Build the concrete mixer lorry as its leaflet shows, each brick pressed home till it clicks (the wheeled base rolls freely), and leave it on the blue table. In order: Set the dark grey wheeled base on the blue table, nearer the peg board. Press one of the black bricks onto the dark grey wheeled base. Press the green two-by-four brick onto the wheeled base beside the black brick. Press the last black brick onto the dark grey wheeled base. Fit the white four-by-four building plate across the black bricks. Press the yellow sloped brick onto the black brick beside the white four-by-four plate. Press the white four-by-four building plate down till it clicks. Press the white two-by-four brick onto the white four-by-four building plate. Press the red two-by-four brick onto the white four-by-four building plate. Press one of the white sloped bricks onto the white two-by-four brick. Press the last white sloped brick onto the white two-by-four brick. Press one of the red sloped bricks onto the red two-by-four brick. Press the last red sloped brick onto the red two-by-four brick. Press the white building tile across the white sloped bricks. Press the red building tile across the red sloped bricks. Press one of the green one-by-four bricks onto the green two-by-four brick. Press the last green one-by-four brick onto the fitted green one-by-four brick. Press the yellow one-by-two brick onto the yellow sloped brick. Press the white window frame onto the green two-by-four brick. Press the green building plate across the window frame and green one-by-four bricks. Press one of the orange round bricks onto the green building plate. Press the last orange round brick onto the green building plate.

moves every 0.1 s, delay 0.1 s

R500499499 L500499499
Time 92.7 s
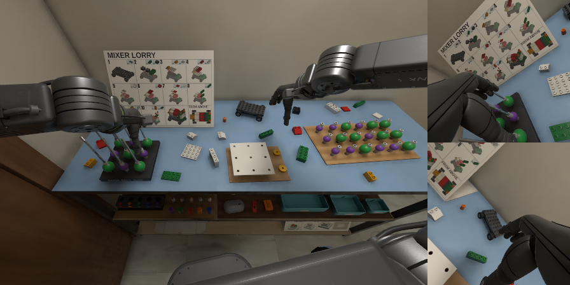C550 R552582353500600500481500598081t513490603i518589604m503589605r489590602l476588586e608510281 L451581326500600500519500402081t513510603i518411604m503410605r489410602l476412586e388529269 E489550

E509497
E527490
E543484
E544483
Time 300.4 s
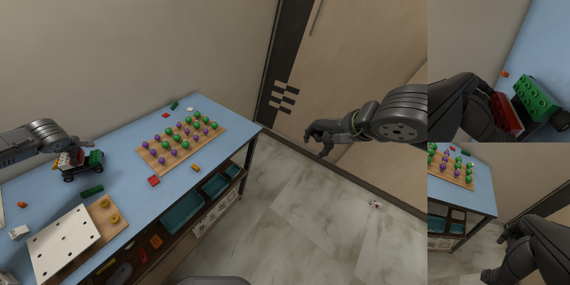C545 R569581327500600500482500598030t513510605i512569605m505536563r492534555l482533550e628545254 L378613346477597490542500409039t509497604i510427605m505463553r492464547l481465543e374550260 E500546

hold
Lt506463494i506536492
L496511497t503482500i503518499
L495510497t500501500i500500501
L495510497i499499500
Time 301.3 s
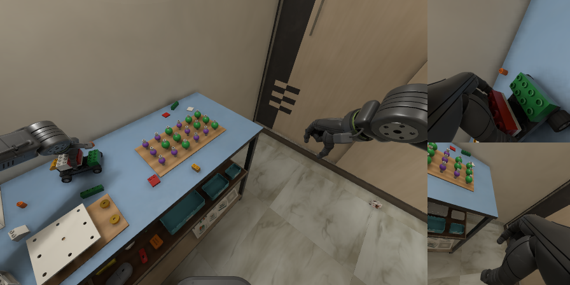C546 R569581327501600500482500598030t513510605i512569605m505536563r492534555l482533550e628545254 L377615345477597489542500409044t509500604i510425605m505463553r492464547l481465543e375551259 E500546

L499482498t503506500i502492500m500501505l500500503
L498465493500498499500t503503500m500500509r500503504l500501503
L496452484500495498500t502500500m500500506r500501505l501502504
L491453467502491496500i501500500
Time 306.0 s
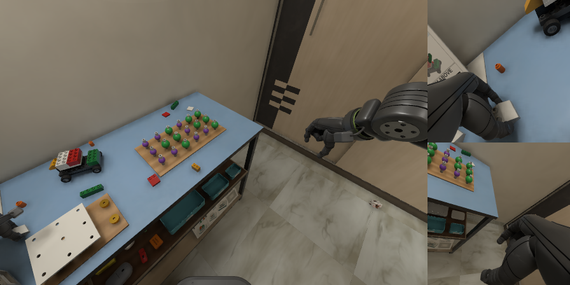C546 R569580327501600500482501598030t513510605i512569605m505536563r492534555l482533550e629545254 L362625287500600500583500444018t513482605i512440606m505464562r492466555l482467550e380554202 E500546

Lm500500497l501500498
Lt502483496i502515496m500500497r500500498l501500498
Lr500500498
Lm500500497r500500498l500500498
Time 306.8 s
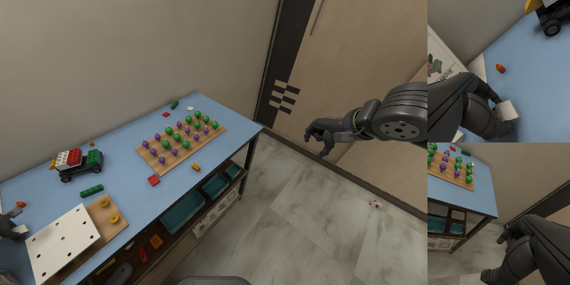C546 R569580327501600500482501598030t513510605i512569605m505536563r492534555l482533550e629545254 L362625287500600500583500444016t513481604i513442605m505463556r492467551l482467546e380554202 E500546

L510469513500516500500m500499499r500499498l500499499
L514474519500520500500
L516480523500523500500
L518484525500524500500
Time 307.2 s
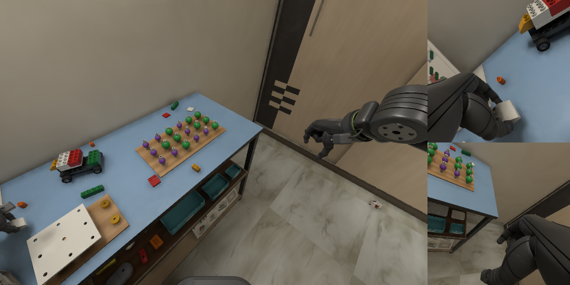C546 R569581327501600500482501598030t513510605i512569605m505536563r492534555l482533550e629545254 L365617290500600500575500434016t513481604i513442605m505463553r492466548l482466544e380554201 E500546

L518486526501525500500m500500499r499499499l500499499
L519488526501525500500
L518489526501525500500
L519490526500524500500e494500518
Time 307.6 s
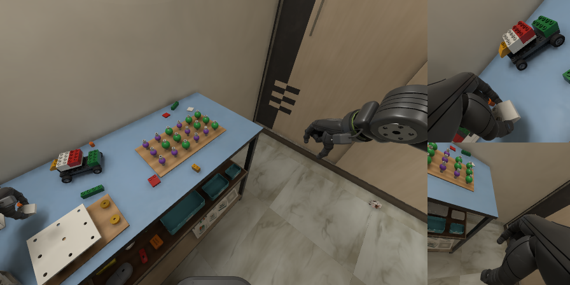C546 R569581327501600500482501598030t513510605i512569605m505536563r492534555l482533550e629545254 L370612298500600500555500417016t513481604i513442605m505462553r491465547l482465543e378552205 E500546

L519490527500524499500
L519490527500525499500
L519490527501525499500
L519490527501525500500
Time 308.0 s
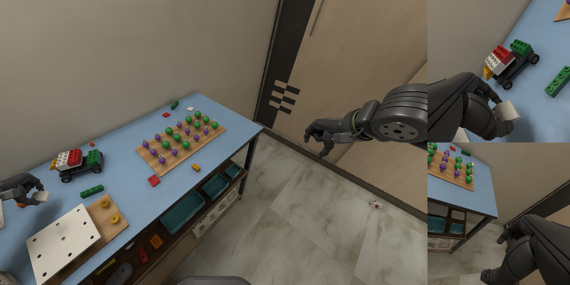C546 R569581327501600500483500598030t513510605i512569605m505536563r492534555l482533550e629545254 L376609307500600499531499405016t513481604i513442605m505463552r491465547l482465543e376551211 E500546

L519491527501524500500
L519491527501524500500
L519491527500524500500
L520490526500525500500
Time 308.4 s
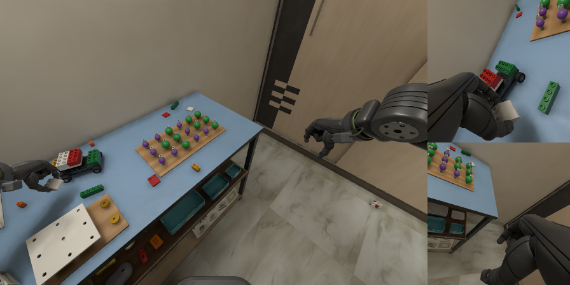C546 R569580327501600500482500598030t513510605i512569605m505536563r492534555l482533550e629545254 L382606316500600500505500400016t513481604i513442605m505463552r491465547l482465543e374551219 E500546

L520490526500525500500
L519490527501525500500
L519491527501525500500
L519491527501524500500
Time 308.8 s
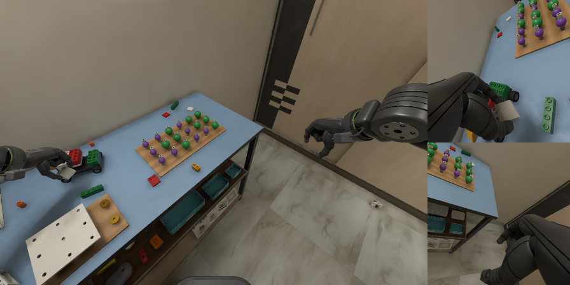C546 R569580327501600500482500598030t513510605i512569605m505536563r492534555l482533550e629545253 L388603324500600499479499402016t513481604i513442605m505463552r491465547l482465543e372552229 E500546

L519491526501524500500
L518491524501522500500
L515492521500519500500
L512494516500516500500
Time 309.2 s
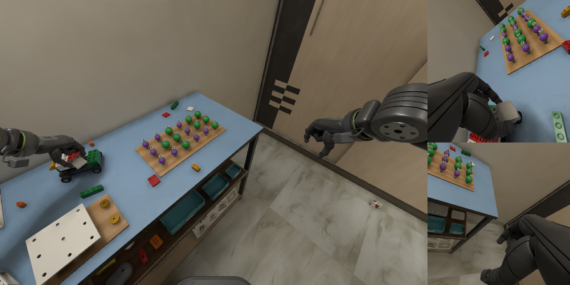C546 R569580327501600500482501598030t513510605i512569605m505536563r492534555l482533550e629545253 L393601332500600500457500410016t513481604i513442605m505463552r491465547l482465543e372552239 E500546

L508495511
L505497505
hold
hold
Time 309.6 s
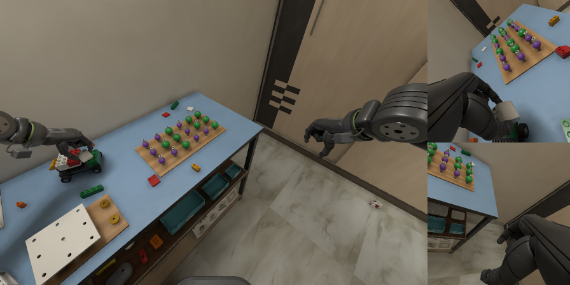C546 R569581327501600500482501598030t513510605i512569605m505536563r492534555l482533550e629545253 L396600337500600500442500418016t513481604i513442605m505463552r491465547l482465543e372552246 E500546

hold
B500501500
B497508500
B491520500
B484534500
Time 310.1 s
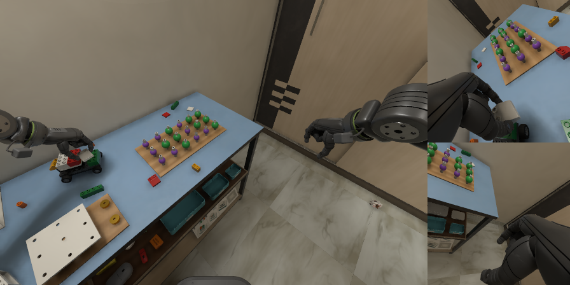C546 R569581327500600499482501598030t513510605i512569605m505536563r492534555l482533550e628545253 L396599337499600500442500418016t513481604i513442605m505463552r491465547l482465543e371552246 E500546

B479545500
B476552499
B476553499
L501500501500501500500 B478549500
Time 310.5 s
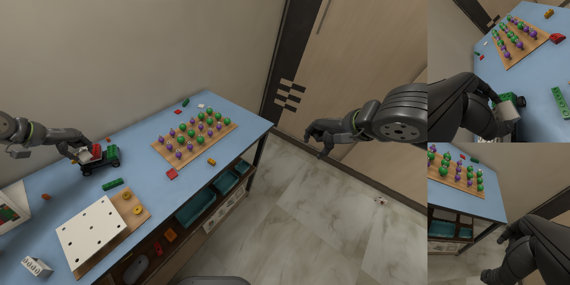C546 R568580327501600500482500598030t513510605i512569605m505536563r492534555l482533550e629545253 L396599337500600500442500418016t513481604i513442605m505463552r491465547l482465543e372552246 E500546

B482541500
L503499500 B487529500
B493514500
hold
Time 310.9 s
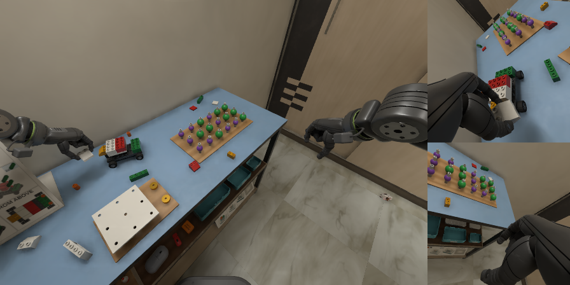C546 R569580327501600500483501598030t513510605i512569605m505536563r492534555l482533550e630545254 L397600338500600500442500419016t513481604i513442605m505463552r491465547l482465543e374553247 E500546

hold
hold
hold
hold
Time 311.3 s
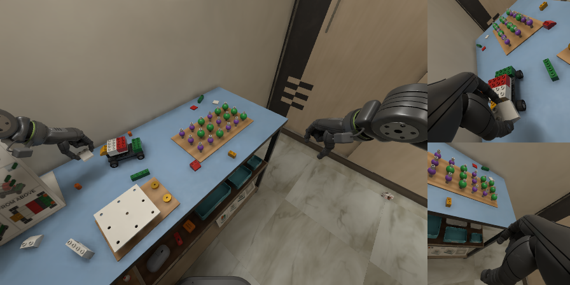C546 R569581327500600499483501598030t513510605i512569605m505536563r492534555l482533550e628545253 L396599337500600500442500419016t513481604i513442605m505463552r491465547l482465543e372552246 E500546

hold
hold
hold
hold
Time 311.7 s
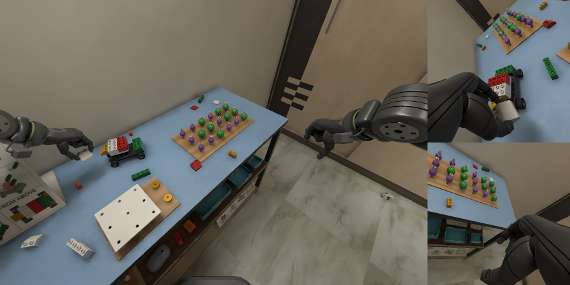C546 R569580327501600500482500598030t513510605i512569605m505536563r492534555l482533550e629545253 L396600337500600500442500419016t513481604i513442605m505463552r491465547l482465543e372552246 E500546

hold
L505499507500507500500
L511499515500514500500
L516499522500519500500
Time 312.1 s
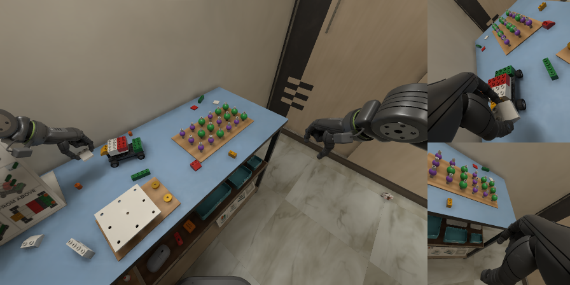C546 R569580327501600500482500598030t513510605i512569605m505536563r492534555l482533550e629545253 L397599338500600500439500421016t513481604i513442605m505463552r491465547l482465543e373553247 E500546

L518500525500521500500
L518500525500522500500
L518500524501522500500
L518500523501522500500
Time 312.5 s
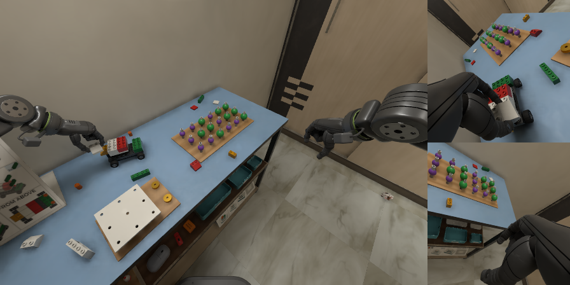C546 R569581327501600500482501598030t513510605i512569605m505536563r492534555l482533550e629545253 L402600346500600499423499436016t513481604i513442605m505463552r491465547l482465543e375553258 E500546

L517501522501520500500
L514504518500517500500
L510505513500514500500
L506504507501509500500
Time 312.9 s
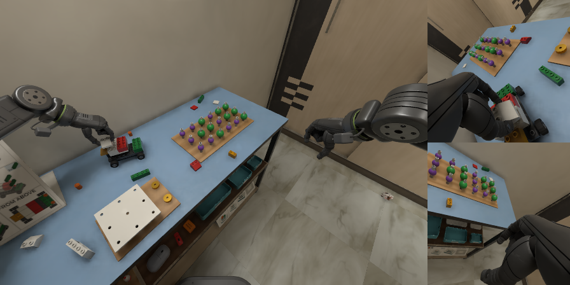C546 R569581327501600500482501598030t513510605i512569605m505536563r492534555l482533550e629545253 L407601352500600500411500454016t513481604i513442605m505463552r491465547l482465543e379555269 E500546

L503502503501505501500
hold
hold
hold
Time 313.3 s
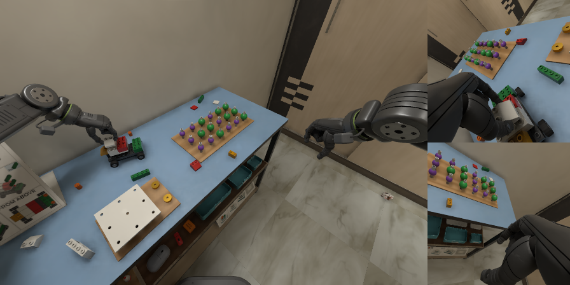C546 R569580327501600500482500598030t513510605i512569605m505536563r492534555l482533550e629545253 L408602354500600500409500459016t513481604i513442605m505463552r491465547l482465543e381555273 E500546

L498503498
L497507498501499501500
L497509498
L498509498
L499507498
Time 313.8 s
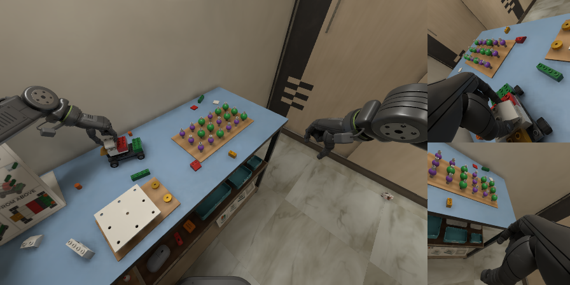C546 R569580327501600500482501598030t513510605i512569605m505536563r492534555l482533550e629545253 L407603354499600501409499459016t513481604i513442605m505463552r491465547l482465543e381556273 E500546

L500506499
L500505499
L500505499
L500504499
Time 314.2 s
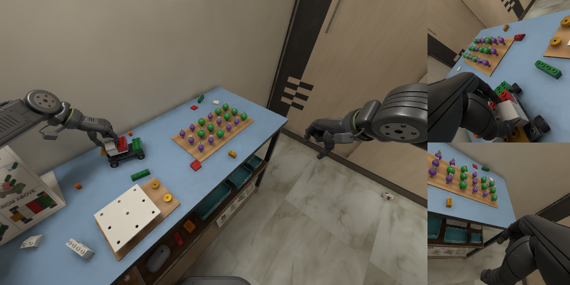C546 R569580327501600500482501598030t513510605i512569605m505536563r492534555l482533550e629545253 L407605354499600501409499459016t513481604i513442605m505463552r491465547l482465543e381556272 E500546

L500504499
hold
hold
L500504499
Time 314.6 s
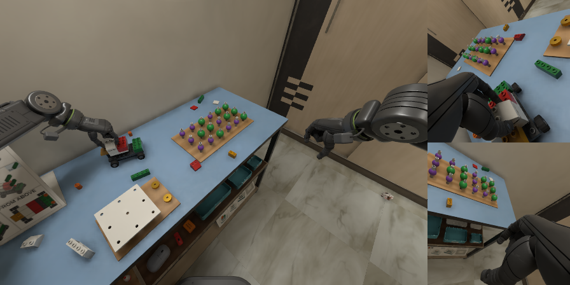C546 R569581327501600500482500598030t513510605i512569605m505536563r492534555l482533550e628545253 L407606354499600501409499459016t513480604i513442605m505463552r491465547l482465543e381557273 E500546

L500505499t502476492i503523492r500499500
L500506499t503472489i504527489
L499507499t503471489i505528489
L499509499
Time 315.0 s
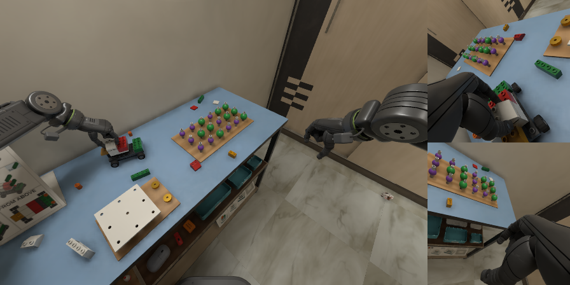C546 R569581327501600500482500598030t513510605i512569605m505536563r492534555l482533550e628545253 L407606354499600501409499459015t513480604i512442605m505463552r491464547l482465543e381557273 E500546

L499510499
L499509499
hold
hold
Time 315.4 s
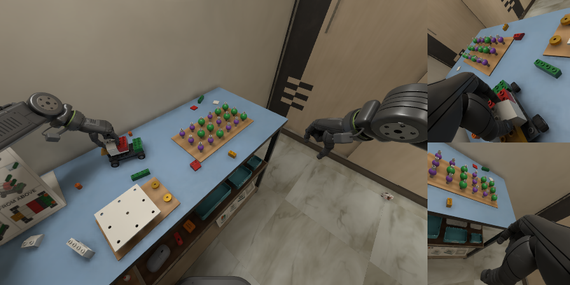C546 R569581327501600500482500598030t513510605i512569605m505536563r492534555l482533550e628545254 L407607354499600502409500459015t512479604i512442605m505463552r491464547l482465543e381557273 E500546

hold
hold
Lt502477492i504523492
L497507499499500501500t501491498i502509498
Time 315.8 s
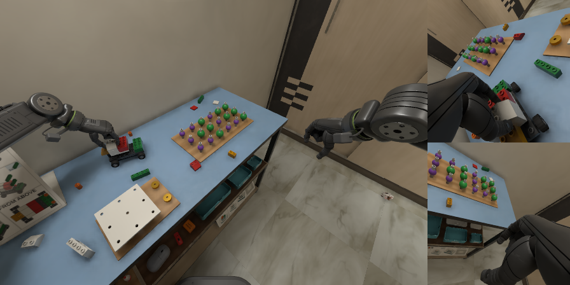C546 R569581327501600500482500598030t513510605i512569605m505536563r492534555l482533550e628545254 L407607354499600502409500459015t513479604i512442605m505463552r491464547l482465543e381557274 E500546

Lt500501500i500499500
Lt500501500
Lt500501500i499498500
L499502499t500501500i499496501
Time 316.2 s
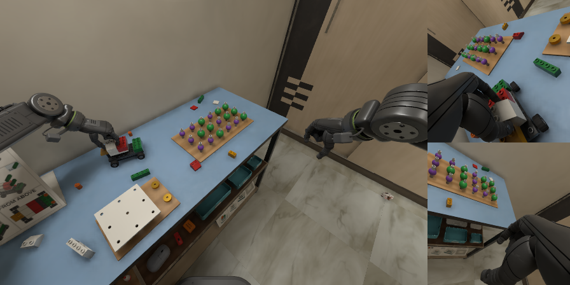C546 R569581327501600500482500598030t513510605i512569605m505536563r492534555l482533550e628545254 L407608354498600501409499459017t513481604i513442605m505463552r491464547l482465543e381557273 E500546

L499494499t500505500i499493501m500500501r500500501l500500501
L499484499t500508500i500488501m500501505e499491499
L503468497500496501500t500507500i500487500m500501507r500502505l500502504
L508455493500490500500t501503500i501494500m500501507r500501503l500501503
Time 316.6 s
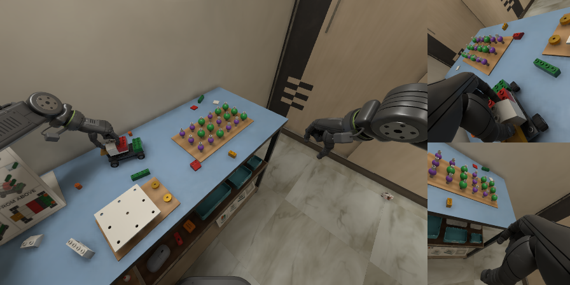C546 R569581327501600500482500598030t513510605i512569605m505536563r492534555l482533550e628545253 L407607354498600501409499459022t512485604i512439605m505463553r491464548l482465543e381557273 E500546

L514450487500484500500i501500500m500500505r500502504l501502503
L518451483500479500500t500499500i500503500r500501503l501501503
L522454480500476499500m500500502
L524456479500475499500
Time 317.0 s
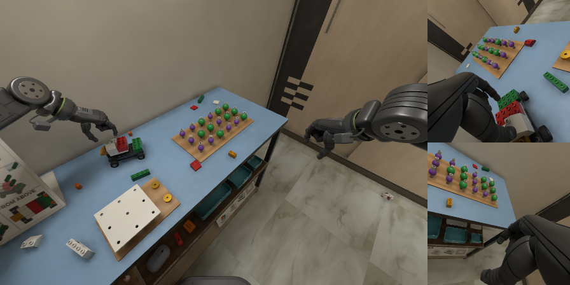C546 R569580327501600500482500598030t513510605i512569605m505536563r492534555l482533550e629545253 L410593351497600501415498447030t513489604i513431605m505464561r491466552l482467547e378552268 E500546

L525458478500475499500m500500501r500500502l500500501
L526458478500475499500l500500501
L526459478500474499500
L526459478500474499500
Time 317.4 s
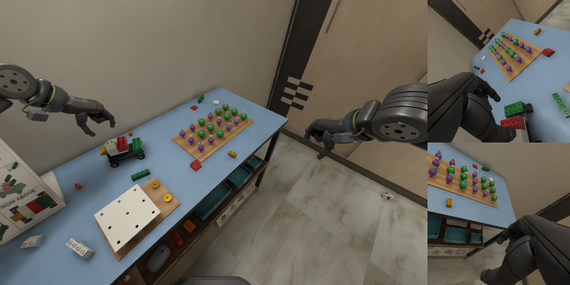C546 R569581327501600500482501598030t513510605i512569605m505536563r492534555l482533550e629545253 L417579345498600500433498426028t513489604i512432605m505464562r492467555l482468549e376549261 E500546

L526459477500474499500
L526459477500475499500
L525459478500475499500e503484505
L524462479500476499500e505480508
